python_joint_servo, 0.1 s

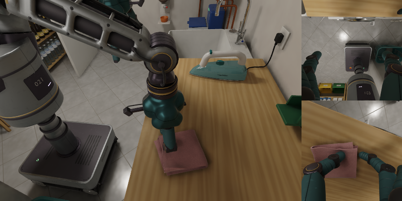R joints 8 65 5 58 -29 59 -99, 876 -254 945, 0 0 -100, -33 94 0, 44, tips 0 -36 230, 37 164 207, 0 36 235, -37 164 207. L joints -29 33 -24 106 -10 46 105, 640 123 1135, 0 0 -100, 0 -100 0, 202, tips 0 119 232, 37 -164 207, 0 -117 234, -37 -164 207. Torso joints 219. Camera 935 -614 1489, -19 70 -69, 98 17 -9
right.servo_j([0.136, 1.138, 0.096, 1.009, -0.512, 1.022, -1.732])
right.gripper.move(0.044)
right.move_thumb(0.000, -0.036, 0.230)
right.move_index(0.037, 0.164, 0.207)
right.move_middle(0.000, 0.036, 0.235)
right.move_ring(-0.037, 0.164, 0.207)
left.servo_j([-0.499, 0.582, -0.412, 1.851, -0.174, 0.806, 1.838])
left.gripper.move(0.202)
left.move_thumb(0.000, 0.119, 0.232)
left.move_index(0.037, -0.164, 0.207)
left.move_middle(0.000, -0.117, 0.234)
left.move_ring(-0.037, -0.164, 0.207)
torso.move(0.219)

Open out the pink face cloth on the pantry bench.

right.servo_j([0.157, 1.153, 0.116, 0.985, -0.495, 1.037, -1.768])
right.gripper.move(0.047)
right.move_thumb(0.000, -0.039, 0.232)
right.move_index(0.037, 0.164, 0.206)
right.move_middle(0.000, 0.035, 0.235)
right.move_ring(-0.037, 0.164, 0.206)
left.servo_j([-0.499, 0.583, -0.411, 1.848, -0.174, 0.807, 1.838])
left.move_thumb(0.000, 0.120, 0.232)
left.move_index(0.037, -0.164, 0.206)
left.move_ring(-0.037, -0.164, 0.206)
